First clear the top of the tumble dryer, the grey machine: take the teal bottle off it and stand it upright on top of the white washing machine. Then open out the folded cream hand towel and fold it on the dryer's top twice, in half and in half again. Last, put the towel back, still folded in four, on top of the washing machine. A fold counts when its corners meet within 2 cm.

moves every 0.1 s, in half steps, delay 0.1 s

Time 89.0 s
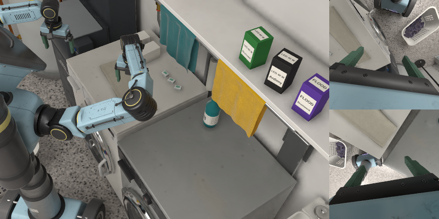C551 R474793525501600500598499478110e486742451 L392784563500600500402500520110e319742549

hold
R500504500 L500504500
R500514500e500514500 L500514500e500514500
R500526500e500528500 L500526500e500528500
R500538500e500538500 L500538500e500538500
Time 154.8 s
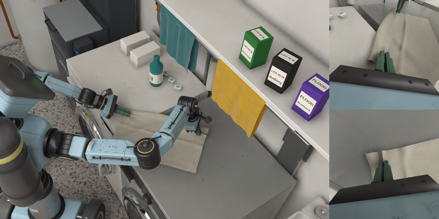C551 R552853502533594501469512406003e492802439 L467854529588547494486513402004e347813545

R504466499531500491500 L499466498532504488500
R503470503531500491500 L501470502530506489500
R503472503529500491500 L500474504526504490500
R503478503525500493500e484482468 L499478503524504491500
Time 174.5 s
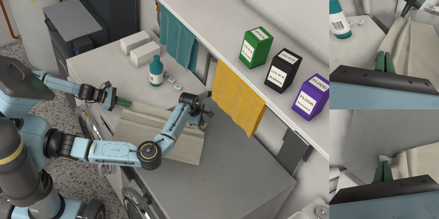C551 R556850516538591519475529408003e494811444 L468850542591542505499515401003e345816547

R505510549520500497500 L503512542504494499500
R505516547514498497500 L503516537500494500500
R505518541508500497500 L502518535494494502500
R504520522501500497500 L501518519489494504500
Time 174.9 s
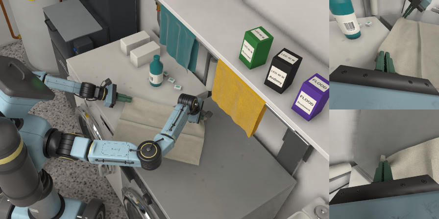C551 R556851525540586531476543413003e495815446 L468852549591541510503517401003e345818547

R502520506496500500500 L500520504484496508500
R499514496494500500500 L499516498484498508500
R499512498494500502500 L501510497487498505500
R499510498 L501508497492498503500
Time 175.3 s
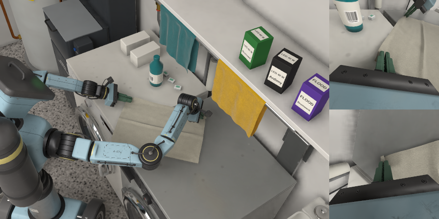C551 R556855528540586531476542412003e495824450 L468856553588546509506506400003e347816546

R499506498498500501500 L500504500
hold
hold
R500500500498500501518 L500496500500500500518
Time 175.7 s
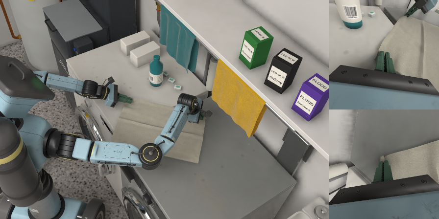C551 R556856528540587529476541412003e495824451 L468857552588547508507503400003e347816546

R500498500 L500494500
R501496502 L500492500
R499494498500500500504 L499490498500500500503
R499482492498500501500 L497480492499504498500
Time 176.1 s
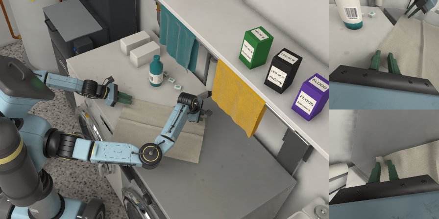C551 R556855528540587529476540411021e495825452 L468856552588547508507503400021e347816546

R497470480494500502505 L493468481500508496505
R492466462488500502500 L488464462500512496500e485474510
R487468443481500505500 L484466440499516496503e485472510
R486480428473500508500 L482480423498520501500
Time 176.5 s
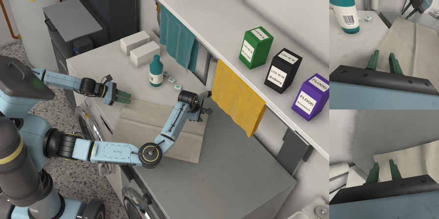C551 R556850524539589525476535410030e495822450 L467850548589545503502503400030e344812547

R485494425469498507505 L483494419497520503500
R486500426469498507500 L486500422497520503500
R486498435473500508500 L487500430499518503500
R491500452481500507500 L489500448498512501500
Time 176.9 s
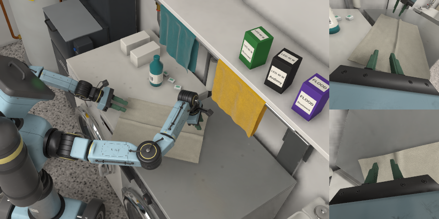C551 R552847508534594505475514404035e494811444 L463848532588546489487501401033e342809548

R495502468487500505500 L494500466498508501503
R496500484492500501500 L496500482
L500500494
R502500499
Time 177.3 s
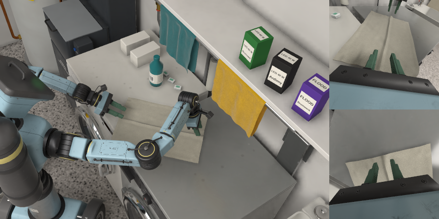C551 R551847501531595495475503403035e493807442 L462848524587547483481500402036e342808548

hold
R500500500
hold
hold
R499510503499500503500 L503512501501500502500
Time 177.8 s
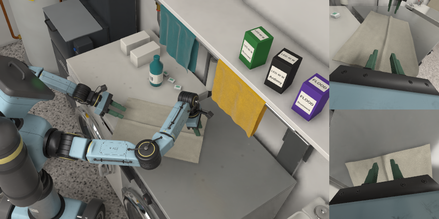C551 R551847501531595495475503403035e493807442 L462848523587547483481500402036e342808548

R499522503497498503500 L505522502500500504500
R500534504 L505534502500502506500
R499536503498500501500 L503538503
R497530503498500501500 L503534503501500502500
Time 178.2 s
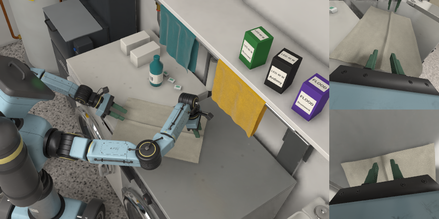C551 R551851501530595494476501403035e494809443 L463852524585549483480500402036e344810548

R498522501 L503524501
R500512500
L500504500
Le499490498
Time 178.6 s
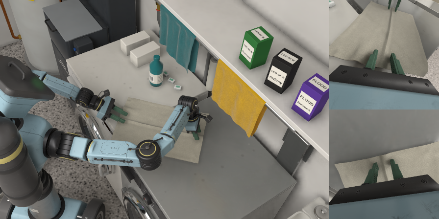C551 R551857501529595493476500403035e494809443 L463857524585550483480500402036e345813547

hold
hold
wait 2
R500502500 L500502500
R500506500 L500504500
